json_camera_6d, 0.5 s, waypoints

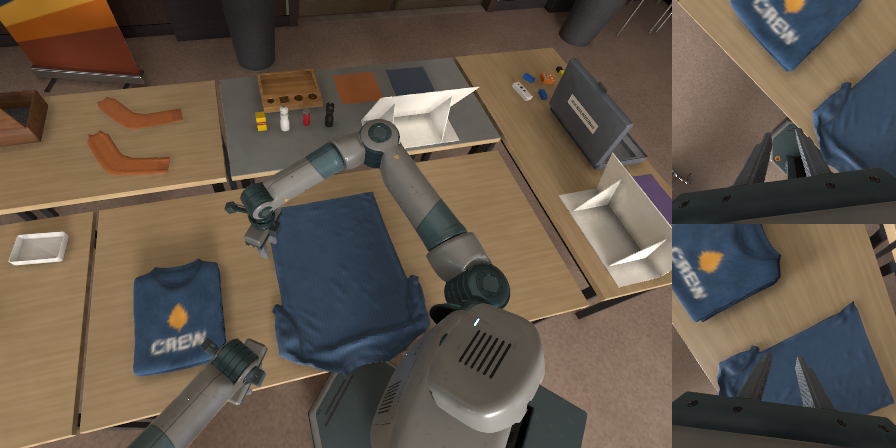R -208 72 1100, -7 49 87, 36 -80 48, 44. L -214 396 913, -8 50 86, 37 -79 49, 44. Base. Camera 1253, 7 -50 -86
{"right": {"position": [-0.208, 0.072, 1.100], "rotation": [-0.928, -0.350, 0.124, 0.364, -0.796, 0.484], "gripper": 0.044}, "left": {"position": [-0.214, 0.396, 0.913], "rotation": [-0.927, -0.354, 0.122, 0.367, -0.792, 0.487], "gripper": 0.044}, "base": [0.000, 0.000, 0.000]}

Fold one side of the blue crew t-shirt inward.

{"right": {"position": [-0.215, 0.104, 1.171], "rotation": [-0.919, -0.370, 0.137, 0.389, -0.786, 0.480], "gripper": 0.044}, "left": {"position": [-0.218, 0.432, 0.982], "rotation": [-0.917, -0.374, 0.135, 0.391, -0.783, 0.483], "gripper": 0.044}, "base": [0.000, 0.000, 0.000]}
